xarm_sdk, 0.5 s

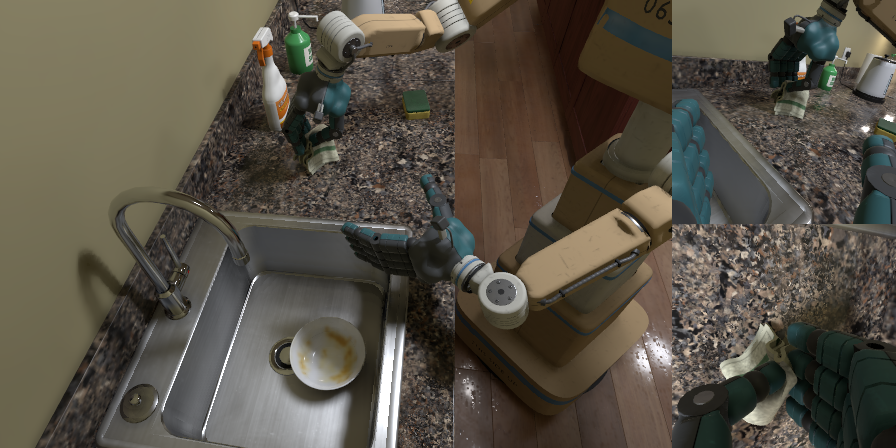R 583 -495 971, 26 -23 -94, 69 -64 35, 0, tips 0 -12 177, 43 14 183, 14 14 183, -14 14 183, -43 14 183. L 595 -168 989, 0 -99 -11, -97 -2 23, 156, tips 0 97 180, 43 -93 183, 14 -93 183, -14 -93 183, -43 -93 183. Camera 974 258 1650, -32 -56 -77, -81 58 -8
right.set_servo_cartesian([582.9, -495.3, 971.2, 159.6, -0.2, 47.2])
right.set_gripper_position(0)
right.move_thumb(0.0, -11.6, 176.5)
right.move_index(42.7, 13.7, 182.7)
right.move_middle(14.2, 13.8, 182.7)
right.move_ring(-14.2, 13.8, 182.7)
right.move_little(-42.7, 13.7, 182.7)
left.set_servo_cartesian([595.3, -167.6, 989.0, 115.6, -75.4, -25.1])
left.set_gripper_position(850)
left.move_thumb(0.0, 96.6, 180.2)
left.move_index(42.7, -93.4, 183.4)
left.move_middle(14.2, -93.4, 183.4)
left.move_ring(-14.2, -93.4, 183.4)
left.move_little(-42.7, -93.4, 183.4)

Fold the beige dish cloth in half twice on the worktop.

right.set_servo_cartesian([571.1, -483.9, 958.2, 158.3, 0.0, 47.2])
right.move_thumb(0.0, 0.0, 171.3)
right.move_index(42.7, 7.4, 180.6)
right.move_middle(14.2, 6.7, 179.9)
right.move_ring(-14.2, 6.7, 179.9)
right.move_little(-42.7, 7.4, 180.6)
left.set_servo_cartesian([595.3, -167.7, 988.9, 115.6, -75.4, -25.1])
